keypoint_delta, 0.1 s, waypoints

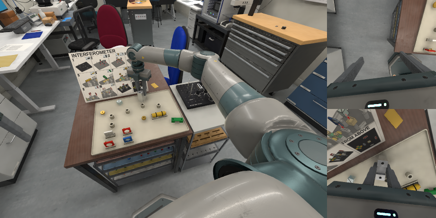R -136 538 629, 0 100 0, 94 0 -33, 30. L -540 400 191, 0 100 0, 87 0 50, 128. Camera 1337, 0 74 67, 100 0 0

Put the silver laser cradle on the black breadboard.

R499483499529500492472500512 L501500500498500501498499501
